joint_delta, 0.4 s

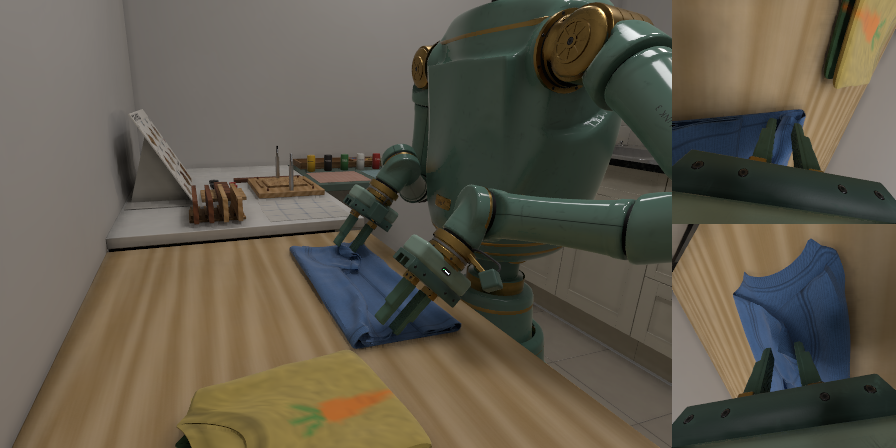R joints 2 14 -51 129 123 110 99, 341 -66 39, 59 3 -81, -81 -5 -59, 30. L joints 14 59 -59 134 17 -85 14, 366 251 30, 67 4 -74, 74 4 67, 22. Torso joints 340. Base. Camera 601 772 347, -26 -92 -29, -96 27 2

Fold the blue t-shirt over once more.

R527476508533459662381500 L532515530545680422482500 B500500500
